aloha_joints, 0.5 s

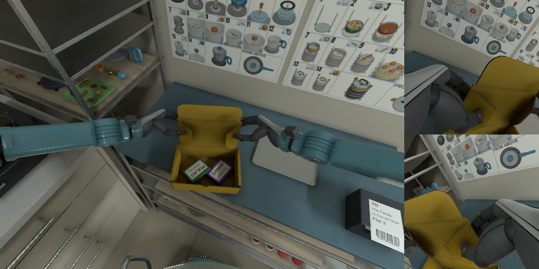R joints 53 54 -82 101 31 -4 109, 486 -104 154, 0 91 -42, 99 -5 -9, 14, tips 16 36 120, 21 62 123, 4 67 123. L joints 71 44 -103 91 28 6 119, 501 56 155, -14 -90 -42, -99 11 9, 14, tips 16 -34 121, 20 -61 122, 4 -65 123. Torso joints 391. Base. Head 0 52. Camera 117 0 620, 62 0 -79, 0 -100 0
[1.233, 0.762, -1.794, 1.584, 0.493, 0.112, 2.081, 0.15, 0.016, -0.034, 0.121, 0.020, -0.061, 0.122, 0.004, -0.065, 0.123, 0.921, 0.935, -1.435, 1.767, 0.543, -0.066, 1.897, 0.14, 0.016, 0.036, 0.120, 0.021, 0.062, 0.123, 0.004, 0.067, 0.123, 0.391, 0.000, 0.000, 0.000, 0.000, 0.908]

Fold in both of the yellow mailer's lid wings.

[1.222, 0.740, -1.778, 1.577, 0.496, 0.093, 2.076, 0.00, 0.015, -0.039, 0.121, 0.021, -0.053, 0.122, 0.004, -0.058, 0.123, 0.907, 0.907, -1.415, 1.759, 0.535, -0.088, 1.893, 0.00, 0.016, 0.042, 0.120, 0.020, 0.053, 0.122, 0.004, 0.058, 0.122, 0.391, 0.000, 0.000, 0.000, 0.002, 0.908]
